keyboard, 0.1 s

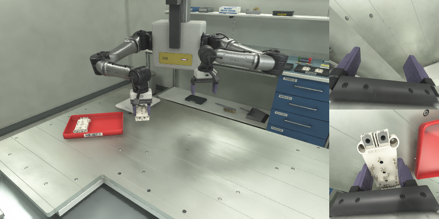R -106 487 934, 0 100 0, -99 0 -11, 52. L 186 417 1012, 0 100 0, -99 0 -13, 94. Base. Camera 576, 0 46 89, 100 0 0

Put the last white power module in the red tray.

R> a23 r1 w3 q1 x16
